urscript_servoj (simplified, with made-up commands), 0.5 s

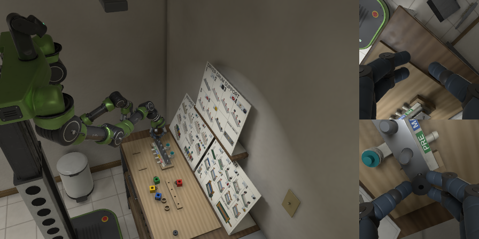R joints -42 39 47 -36 -72 -107, 587 161 94, -3 1 -100, -92 39 3, 16, tips 0 -17 145, 12 17 146, -12 17 147. L joints 10 -11 121 -16 -73 -156, 439 317 135, 0 0 -100, 82 57 0, 23, tips 0 21 145, 12 -19 147, -12 -20 146. Torso joints 759. Base. Camera 172 -1090 1353, 31 70 -65, 92 -38 4
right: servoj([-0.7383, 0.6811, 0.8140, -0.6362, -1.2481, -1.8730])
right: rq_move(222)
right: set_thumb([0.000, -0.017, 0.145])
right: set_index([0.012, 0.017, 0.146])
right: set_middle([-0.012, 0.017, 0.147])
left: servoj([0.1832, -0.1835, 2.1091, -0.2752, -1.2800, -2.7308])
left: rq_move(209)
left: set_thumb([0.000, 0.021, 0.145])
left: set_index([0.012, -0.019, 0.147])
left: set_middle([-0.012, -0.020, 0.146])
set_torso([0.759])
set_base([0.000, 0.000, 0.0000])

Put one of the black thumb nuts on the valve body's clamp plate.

right: servoj([-0.7349, 0.6837, 0.7852, -0.6385, -1.2197, -1.8557])
right: rq_move(252)
right: set_thumb([0.000, -0.007, 0.142])
right: set_index([0.012, 0.008, 0.144])
right: set_middle([-0.012, 0.008, 0.144])
left: rq_move(208)
left: set_thumb([0.000, 0.020, 0.145])
set_base([0.000, 0.000, 0.0002])
